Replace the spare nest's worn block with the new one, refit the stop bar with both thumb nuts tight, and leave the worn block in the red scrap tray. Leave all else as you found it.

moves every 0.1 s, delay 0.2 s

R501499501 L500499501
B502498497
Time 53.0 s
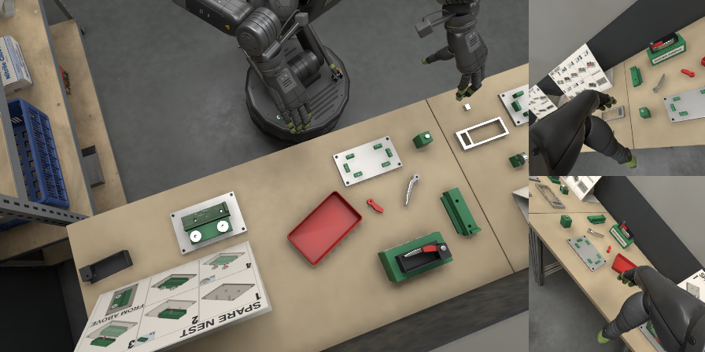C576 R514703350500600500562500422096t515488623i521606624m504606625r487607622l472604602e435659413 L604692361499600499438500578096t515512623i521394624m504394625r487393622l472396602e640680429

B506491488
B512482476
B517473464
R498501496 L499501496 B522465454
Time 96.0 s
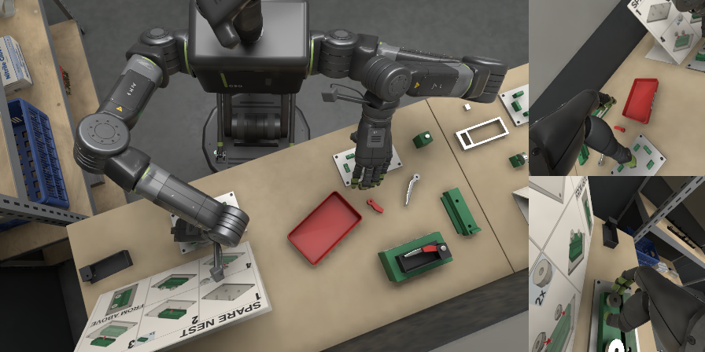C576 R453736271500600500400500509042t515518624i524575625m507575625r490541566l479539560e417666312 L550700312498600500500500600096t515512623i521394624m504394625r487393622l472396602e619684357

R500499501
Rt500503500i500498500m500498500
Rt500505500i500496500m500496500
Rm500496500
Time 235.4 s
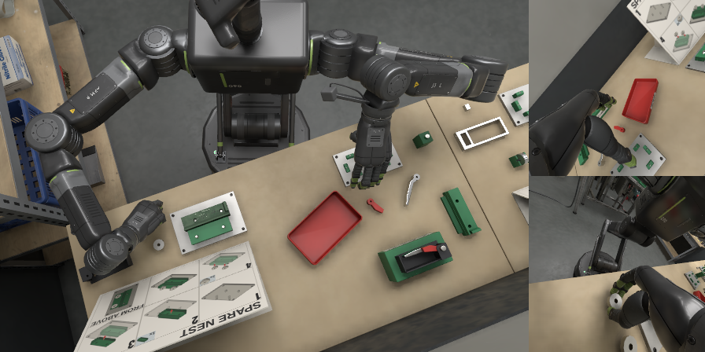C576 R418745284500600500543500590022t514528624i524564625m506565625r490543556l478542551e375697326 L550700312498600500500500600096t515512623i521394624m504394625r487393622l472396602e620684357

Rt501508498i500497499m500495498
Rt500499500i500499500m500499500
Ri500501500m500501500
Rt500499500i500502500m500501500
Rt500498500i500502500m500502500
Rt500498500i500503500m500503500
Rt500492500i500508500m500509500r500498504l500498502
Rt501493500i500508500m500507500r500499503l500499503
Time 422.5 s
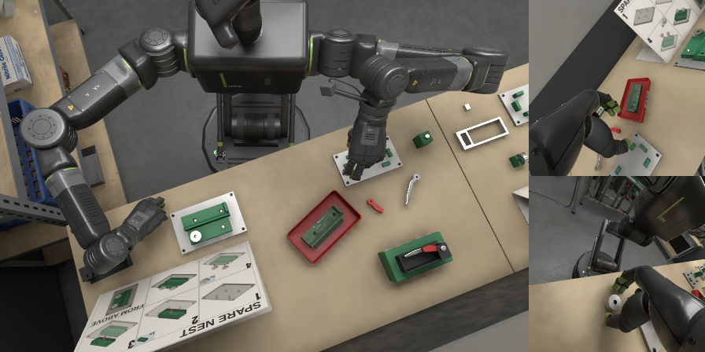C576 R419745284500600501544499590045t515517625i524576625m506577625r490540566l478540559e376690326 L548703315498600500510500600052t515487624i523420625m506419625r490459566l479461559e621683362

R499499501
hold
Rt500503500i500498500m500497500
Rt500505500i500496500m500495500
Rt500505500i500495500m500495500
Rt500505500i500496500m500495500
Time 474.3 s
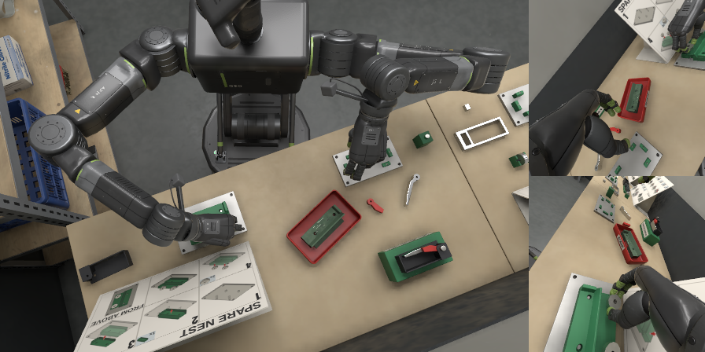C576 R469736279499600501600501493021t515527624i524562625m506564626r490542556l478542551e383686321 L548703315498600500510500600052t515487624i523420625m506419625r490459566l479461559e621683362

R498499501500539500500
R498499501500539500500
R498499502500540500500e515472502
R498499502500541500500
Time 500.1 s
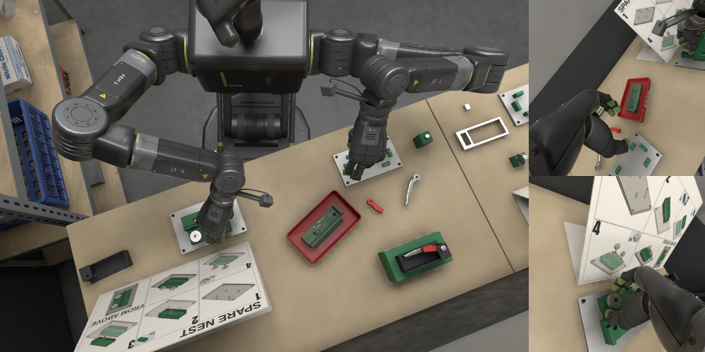C576 R471737279501600501455501411032t515524625i524570626m507571625r490540566l479539559e409661317 L548703315498600500510500600052t515487624i523420625m506419625r490459566l479461559e621683362

Rt500505500i500494500m500495500
Rt500500499i500499500m500495500
Rt501510497i499494498m500496498r500500499
Rt502525491i498487495m499490495r500500497l500500498
Rt504534486i497483494m499485493
Ri497483494r500500497l501500497
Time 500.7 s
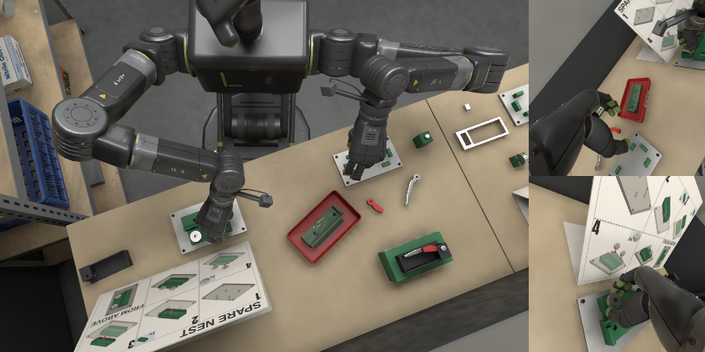C576 R470737279501600501455501411023t515527624i524565626m507566626r490540566l479539559e409661317 L548703315498600500510500600052t515487624i523420625m506419625r490459566l479461559e621683362

Rt503533486i497483494r500500497
Rt503533486i497482494m499484493r500500497l501501498
Rt503534486r500500497l500500498
Rt503534485i497481493r500500497l500500498
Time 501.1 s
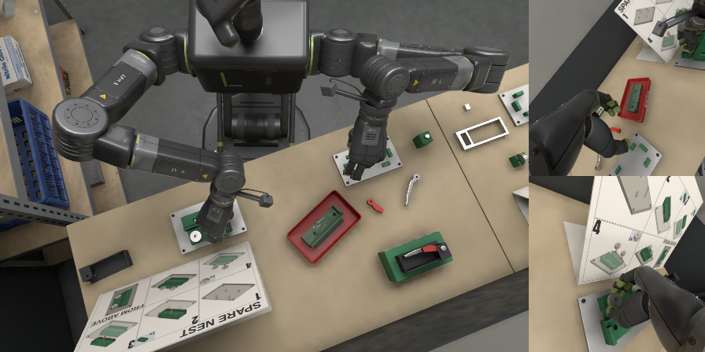C576 R471737279501600500455501411020t516530624i524564625m506565625r490540562l479539556e409661317 L548703315498600500510500600052t515487624i523420625m506419625r490459566l479461559e621683362

R498498501t504536483i497480492m500483492l500500498
Rr500501498l500501498
Rr500501498l500501498
hold
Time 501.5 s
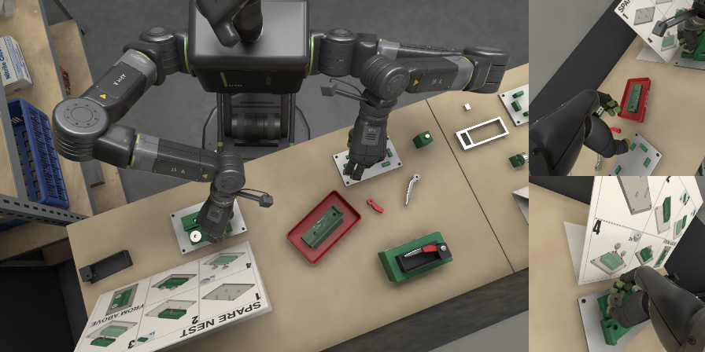C576 R471737279501600501455501411020t515530624i524564625m506565625r490541558l479540553e409661317 L548703315498600500510500600052t515487624i523420625m506419625r490459566l479461559e621683362

hold
Rt503536483r499501499l500501499
R498497501500504500500
R498497501500508500500
R498497501500513501500
R498497501500516501500e516496498
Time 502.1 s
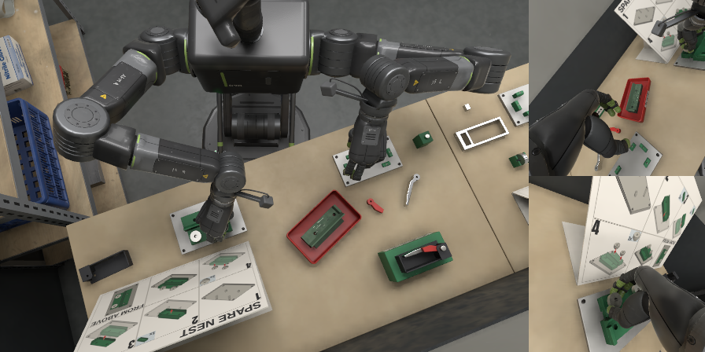C576 R471737279501600501453501412020t515530624i524564625m506565625r490542556l478542551e409661317 L548703315498600500510500600052t515487624i523420625m506419625r490459566l479461559e621683362

R498497501500519500500
R498497502500519500500
R498497502500519500500
R498497502500518500500
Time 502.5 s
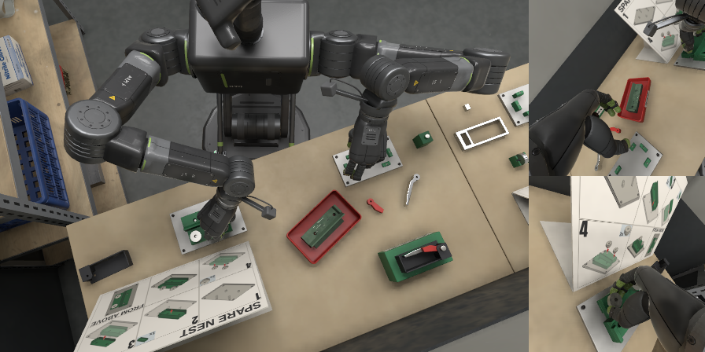C576 R471737278501600501434501425020t515530624i524564625m506565625r490542556l478542551e414660316 L548703315498600500510500600052t515487624i523420625m506419625r490459566l479461559e621683361

R498497502500516500500
R498497502500512501500
R498497502500507501500
hold
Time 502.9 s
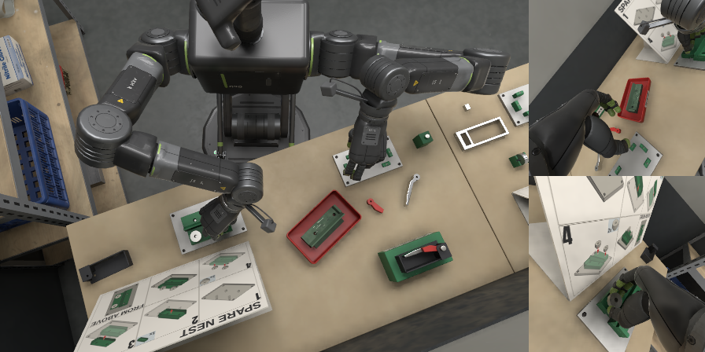C576 R471737278501600500418501443020t514530624i524564625m506565625r490542556l478542551e420661314 L548703315498600500510500600052t515487624i523420625m506419625r490459566l479461559e621683361

hold
R498497502500504500500
R498497502500509500500
R498497502500514500500
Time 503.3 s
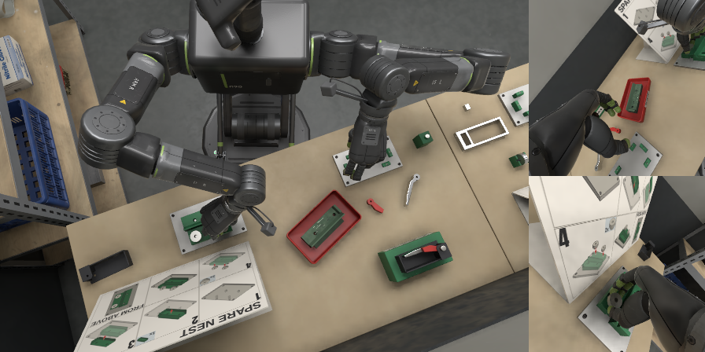C576 R471737278500600500417500445020t514530624i524564625m506565625r490542556l478542551e421661314 L548703315498600500510500600052t515487624i523420625m506419625r490459566l479461559e621683361

R498497502500518500500e513501498
R498497502500520500500
R497497502500520500500
R497497502500517500500
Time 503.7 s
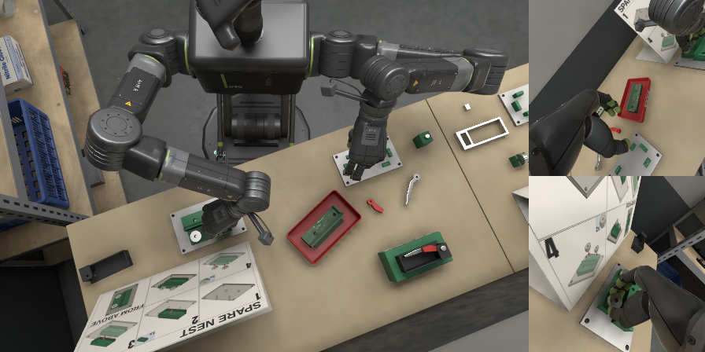C576 R471737278501600500407501462020t513530624i524563625m506566625r490542556l478542551e424662313 L548703315498600501510500600052t515487624i523420625m506419625r490459566l479461559e621683361

R498497503500513501500t508536483m499481491r500501499
hold
hold
Rt510536483i496483493r500501500
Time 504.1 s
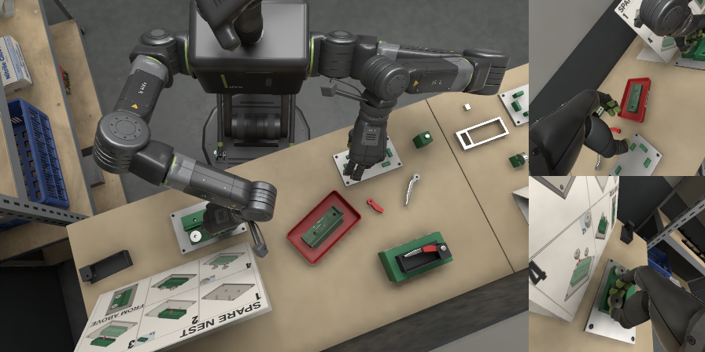C576 R471737277500600500402500482019t511530624i524562625m506566625r490542556l478542551e427664312 L548703315498600500510500600052t515487624i523420625m506419625r490459566l479461559e621683361

hold
hold
R497497503500509500500
R497497503500517500500
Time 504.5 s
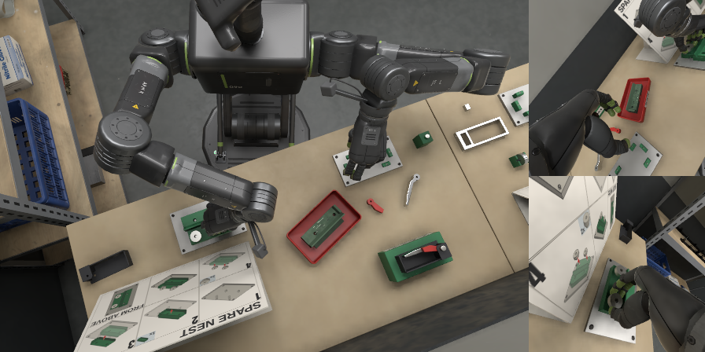C576 R471737277500600500402500483019t512530624i524563625m505566625r490543556l478542551e428664312 L548703315498600500510500600052t515487624i523420625m506419625r490459566l479461559e621683361

R497497503501520500500t510537483i497482493
R498497503501519500500
R498497504500513500500
R498497504500507501500t512536483
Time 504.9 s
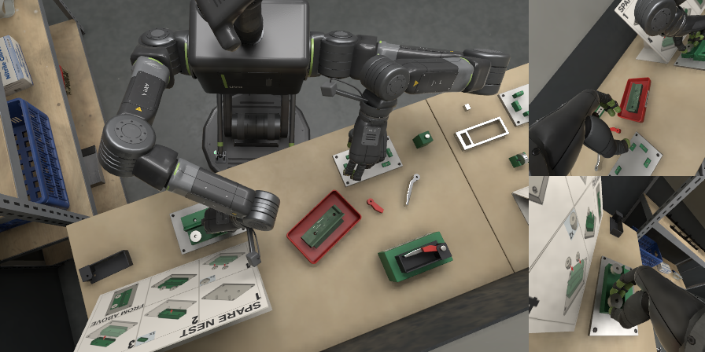C576 R471737277501600500400501505019t511530624i524562625m505565625r490543556l478542551e430666311 L548703315498600500510500600052t515487624i523420625m506419625r490459566l479461559e621683361

hold
hold
Rt510528489i497486495m501486494
Rt504510498i499495499m500495499
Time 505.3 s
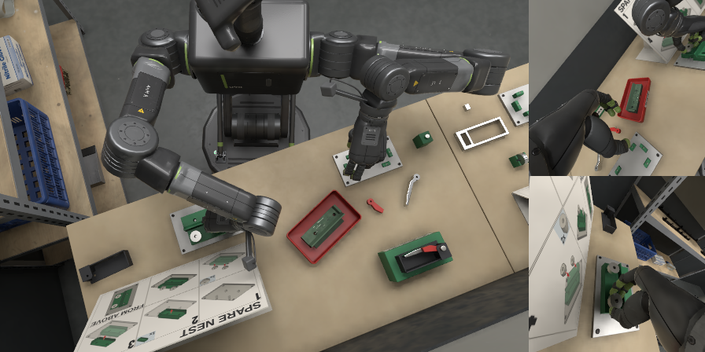C576 R471737277500600500401500511019t511530624i524562625m505565625r490543556l478542551e430666310 L548703315498600501510500600052t515487624i523420625m506419625r490459566l479461559e621683361

Rt500499500i500501500m499500500
Ri499501500m499501500
Rt500499500i499502500m500503500
Rt500500499i499501499m500504500
Rt500495499i500505499m500506500r500499501l500499501
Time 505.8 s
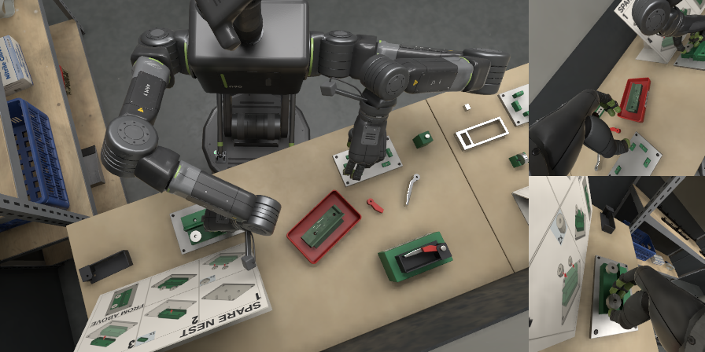C576 R470737277500600500401500511024t511526624i525565626m504566625r490543556l478542551e430666311 L548703315498600500510500600052t515487624i523420625m506419625r490459566l479461559e621683361

Rt502493500i500508500m501509500r500499502
Rt503495501i500506501m502509501r500498506l501498505
Rt503498501m502509501r500499504l500499504
R498499501500499499500t502501500m501507501r500499507
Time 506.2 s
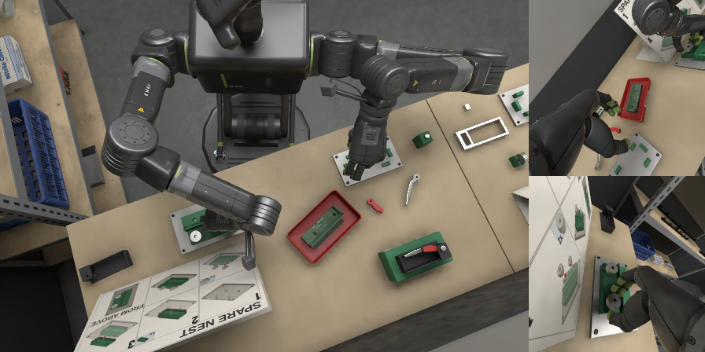C576 R470737277500600500401500512038t512520624i524573625m506573625r490542559l478540553e431666311 L548703315498600501510500600052t515487624i523420625m506419625r490459566l479461559e621683361

R499498501500492499500l501499503e499495502
R499497502500483500500t501501500m500505501r500499503
R499497502500471500500r500500501l501499503
R499499501500462500500m499496500r500500501
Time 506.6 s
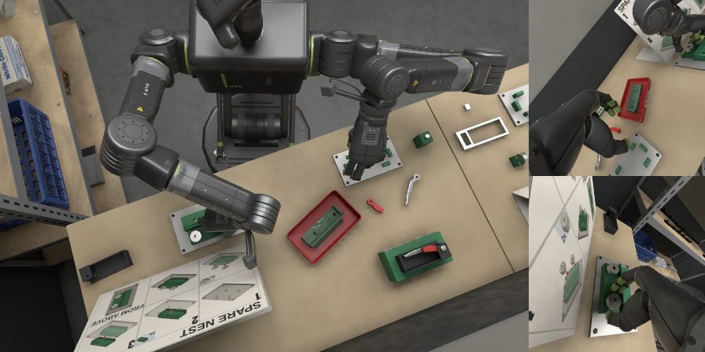C576 R470736277500600500400500504040t514521624i524573626m507579625r490540565l479539557e430666311 L548703315498600500510500600052t515487624i523420625m506419625r490459566l479461559e621683361

R499498500500457499500m499493500e478489508
R500498501500456499500
R499498501499456500500m500496500
R499499501499458500500
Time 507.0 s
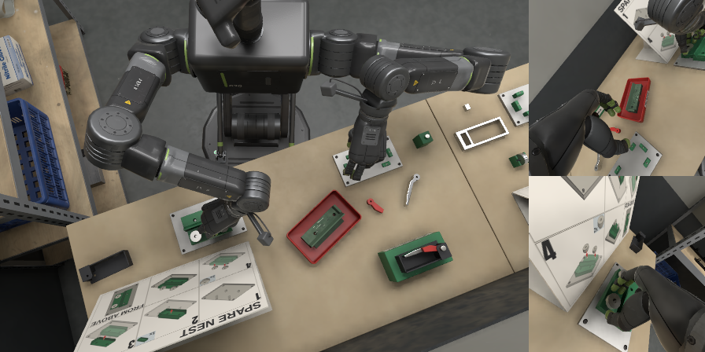C576 R471736278500600501412501453038t515521624i524573626m506575626r490540566l479538559e424662313 L548703315498600501510500600052t515487624i523420625m506419625r490459566l479461559e621683362

R499500501500465500500e472498508
R499501501500475499500
R499500501500487499500
hold
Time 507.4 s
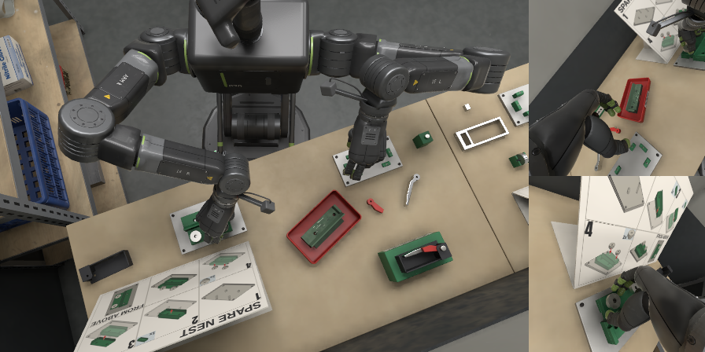C576 R470736278500600501449500414037t515521624i524573626m506572626r490540566l479538559e412660316 L548703315498600500510500600052t515487624i523420625m506419625r490459566l479461559e621683362

hold
hold
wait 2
Rt500504500i500494500m500494500
hold
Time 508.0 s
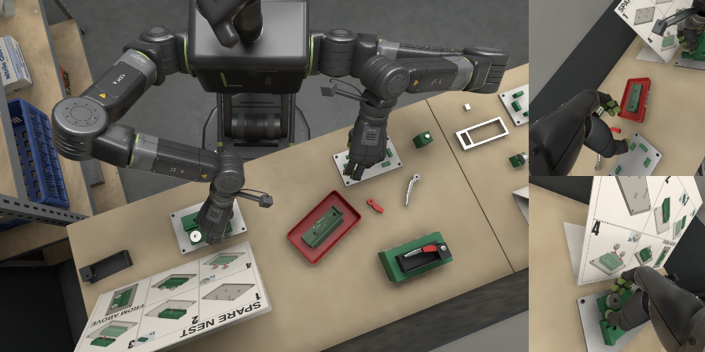C576 R470737278501600501455501411036t515522624i524573626m506572626r490540566l479538559e408661317 L548703315498600500510500600052t515487624i523420625m506419625r490459566l479461559e621683362

Rt500504500i500493500m500494500
Rt500504500i500493500m500494500
Rt500504500i500493500m500494500
Rt500506499i499495499m500496499
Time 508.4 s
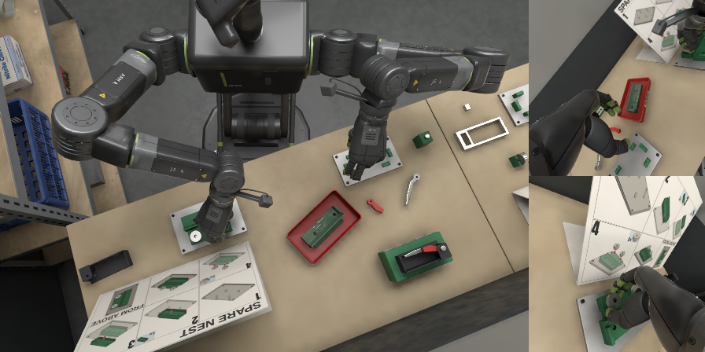C576 R470737279501600501455501411026t515525624i524566626m506566626r490540566l479538559e408661317 L548703315498600500510500600052t515487624i523420625m506419625r490459566l479461559e621683362

Rt502521494i498489496m499490495r500500498l500501499
R500500502t503534486i497483493m499484491r500500497l500500497
Rt504537483i497481492m499482490r500500497l501500497
Rt504538483i496479492m500480491r500500497l501500497
Rr500500497
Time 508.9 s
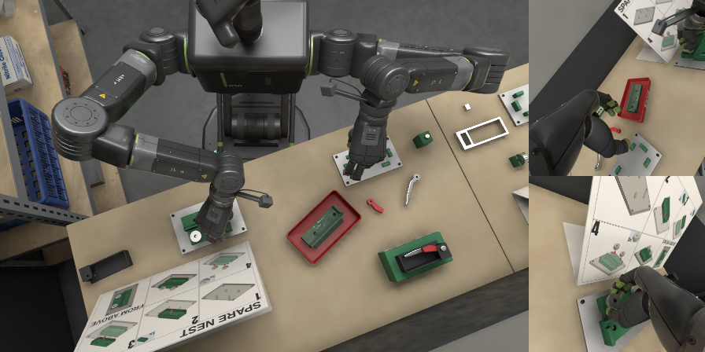C576 R470737278501600501455501411020t516528624i524563626m506564625r490540564l479539558e409661317 L548703315498600500510500600052t515487624i523420625m506419625r490459566l479461559e621683362

Rt502533486i496481493m499482492r500500497l500500498
Rt503537483i496479492m497480490r500500497l500500498
Rl500501498
R499499502500503500500r500501497l500501498
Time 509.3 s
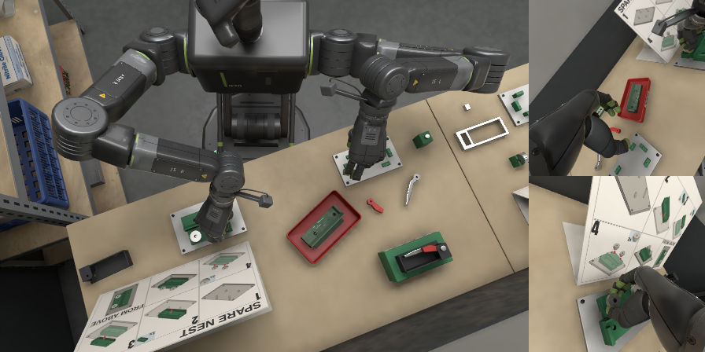C576 R470737278501600501455501411020t517529624i524563626m508564626r490540561l479539555e409661317 L548703315498600500510500600052t515487624i523420625m506419625r490459566l479461559e621683362

R499499502500506500500
R499499502500511500500
R498499502500514500500t503536483r499501499l500501499
R498499502500516500500
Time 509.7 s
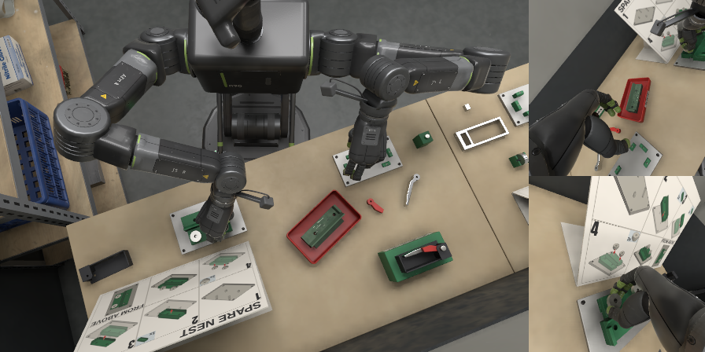C576 R471737278501600500452501412020t516529624i523563626m506564625r490541557l479540552e410661317 L548703315498600501510500600052t515487624i523420625m506419625r490459566l479461559e621683362

R498499502500517501500
R497499503500517501500t507536484i498480492m499478490r500501499l500501500e516499497
R497499503500517500500
R497499503501514500500
